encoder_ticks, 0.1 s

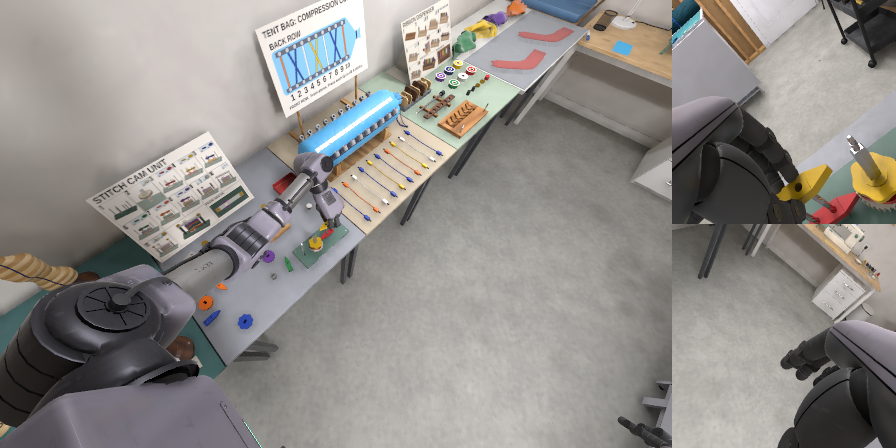R joints -8 58 125 40 -69 32, 455 -425 311, 0 0 -100, 100 0 0, 96, tips 15 -12 123, 26 105 124, 5 106 125, -16 106 122, -40 102 103. L joints 27 23 64 57 -102 -100, 484 366 116, -1 -1 -100, 8 100 -1, 13, tips 15 -33 124, 22 -62 125, 5 -61 125, -12 -43 56, -28 -40 50. Torso joints 785. Base. Head 45 62. Camera 205 46 899, 33 33 -88, 71 -71 0
1958,2712,3469,2508,1268,2407,96,15,-12,123,26,105,124,5,106,125,-16,106,122,-40,102,103,2360,2308,2773,2695,893,913,13,15,-33,124,22,-62,125,5,-61,125,-12,-43,56,-28,-40,50,785,0,0,2048,2561,2754

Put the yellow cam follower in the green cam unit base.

1959,2712,3469,2508,1268,2407,96,15,-12,123,26,105,124,5,106,125,-16,106,122,-40,102,103,2363,2304,2757,2688,901,902,0,16,-44,121,21,-56,123,5,-55,123,-12,-43,56,-27,-40,50,785,0,0,2048,2562,2752
